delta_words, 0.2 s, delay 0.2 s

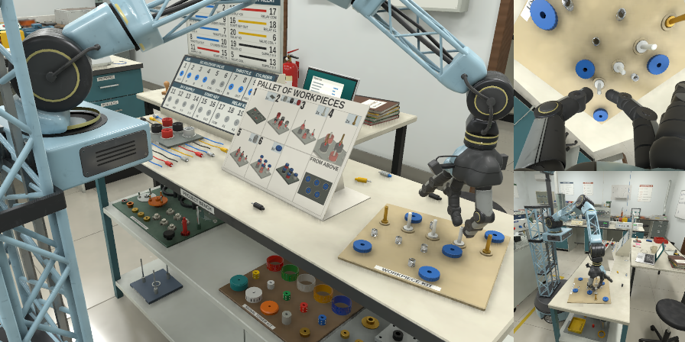R 439 499 843, 0 100 0, -14 0 99, 21, tips 0 -23 176, 30 125 157, 0 21 178, -30 125 157. Base. Camera 566, 0 41 91, 100 1 0

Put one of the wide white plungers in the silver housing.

R left 1 down 6 away 1 close 18t500507498i500497503m500492498r500496503 B500500500
